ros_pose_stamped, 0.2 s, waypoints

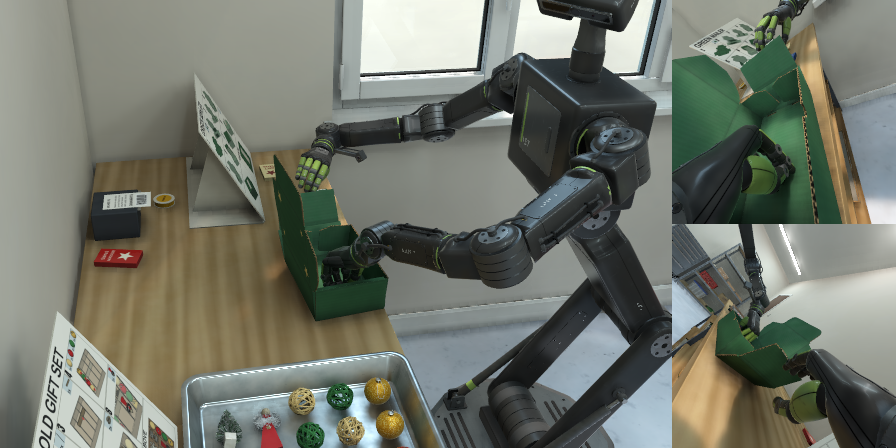R 532 -311 886, 44 59 -68, 8 73 68, 48, tips 15 37 125, 21 100 125, 4 99 125, -13 103 122, -28 100 105. L 503 6 816, 3 -6 -100, -47 88 -6, 0, tips 15 -51 121, 22 -46 124, 7 -50 124, -13 -50 121, -28 -53 110. Base. Camera 806 1357 1791, -17 -85 -51, -98 19 2
right_pose: {position: {x: 0.5320, y: -0.3110, z: 0.8856}, orientation: {x: 0.117, y: 0.910, z: 0.347, w: 0.196}}
right_gripper: {position: 0.0478}
right_thumb: {thumb_x: 0.0149, thumb_y: 0.0368, thumb_z: 0.1246}
right_index: {index_x: 0.0213, index_y: 0.0996, index_z: 0.1255}
right_middle: {middle_x: 0.0041, middle_y: 0.0994, middle_z: 0.1250}
right_ring: {ring_x: -0.0127, ring_y: 0.1032, ring_z: 0.1219}
right_little: {little_x: -0.0277, little_y: 0.1000, little_z: 0.1046}
left_pose: {position: {x: 0.5030, y: 0.0060, z: 0.8157}, orientation: {x: -0.245, y: 0.969, z: -0.031, w: 0.008}}
left_gripper: {position: 0.0000}
left_thumb: {thumb_x: 0.0147, thumb_y: -0.0511, thumb_z: 0.1207}
left_index: {index_x: 0.0216, index_y: -0.0460, index_z: 0.1238}
left_middle: {middle_x: 0.0066, middle_y: -0.0496, middle_z: 0.1237}
left_ring: {ring_x: -0.0127, ring_y: -0.0505, ring_z: 0.1211}
left_little: {little_x: -0.0280, little_y: -0.0526, little_z: 0.1096}
base: {forward: 0.0000, left: 0.0000, turn_left: 0.000}

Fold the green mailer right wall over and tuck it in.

right_pose: {position: {x: 0.5312, y: -0.2938, z: 0.8777}, orientation: {x: 0.108, y: 0.912, z: 0.346, w: 0.193}}
right_gripper: {position: 0.0477}
right_thumb: {thumb_x: 0.0148, thumb_y: 0.0369, thumb_z: 0.1246}
right_index: {index_x: 0.0212, index_y: 0.0996, index_z: 0.1255}
right_middle: {middle_x: 0.0041, middle_y: 0.0996, middle_z: 0.1250}
right_ring: {ring_x: -0.0127, ring_y: 0.1027, ring_z: 0.1219}
right_little: {little_x: -0.0283, little_y: 0.1020, little_z: 0.1034}
left_pose: {position: {x: 0.5003, y: 0.0095, z: 0.8065}, orientation: {x: -0.244, y: 0.969, z: -0.024, w: 0.005}}
left_thumb: {thumb_x: 0.0207, thumb_y: -0.0801, thumb_z: 0.1013}
left_index: {index_x: 0.0191, index_y: -0.0281, index_z: 0.1133}
left_middle: {middle_x: 0.0048, middle_y: -0.0391, middle_z: 0.1187}
left_ring: {ring_x: -0.0127, ring_y: -0.0510, ring_z: 0.1212}
left_little: {little_x: -0.0279, little_y: -0.0525, little_z: 0.1096}
